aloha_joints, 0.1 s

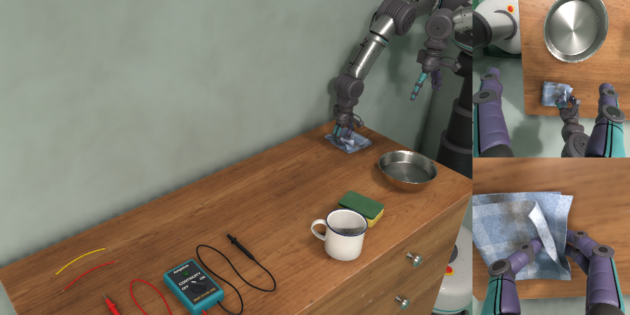R joints 96 -8 -8 62 16 -37 -3, 402 -162 805, -3 0 -100, 100 -4 -3, 14, tips 0 -13 96, 8 13 97, -8 12 97. L joints 120 10 60 92 121 69 68, 336 20 1011, 0 0 -100, 100 0 0, 83, tips 0 50 96, 8 -50 97, -8 -50 97. Torso joints 362. Camera 1398 606 1559, -51 -65 -56, -79 62 0
[2.094, 0.182, 1.051, 1.602, 2.110, 1.199, 1.179, 1.00, 0.000, 0.050, 0.096, 0.008, -0.050, 0.097, -0.008, -0.050, 0.097, 1.678, -0.140, -0.143, 1.080, 0.277, -0.645, -0.060, 0.17, 0.000, -0.013, 0.096, 0.008, 0.013, 0.097, -0.008, 0.012, 0.097, 0.362]

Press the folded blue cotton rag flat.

[2.094, 0.182, 1.051, 1.601, 2.110, 1.200, 1.179, 1.00, 0.000, 0.050, 0.096, 0.008, -0.050, 0.097, -0.008, -0.049, 0.097, 1.705, -0.145, -0.134, 1.149, 0.285, -0.522, -0.072, 0.22, 0.000, -0.014, 0.096, 0.008, 0.014, 0.097, -0.008, 0.014, 0.097, 0.362]
